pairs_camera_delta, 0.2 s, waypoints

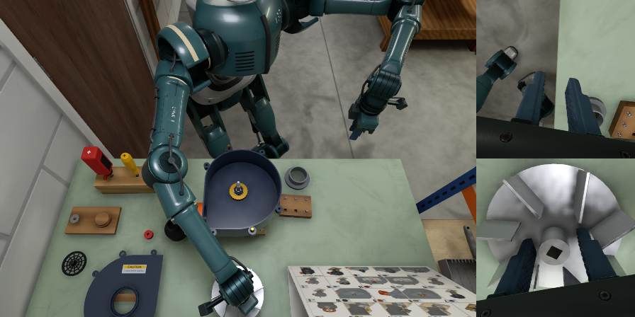R -3 381 764, 0 49 87, -68 -64 37, 46. L 371 -84 866, 0 49 87, -19 85 -48, 24. Base. Camera 1635, -1 -50 -87

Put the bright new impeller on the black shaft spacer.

R: position x=+1 y=+0 z=+0 rotation rx=+0.0 ry=-0.7 rz=-1.3 | base forward=+0 left=+0 turn_left=+0.0
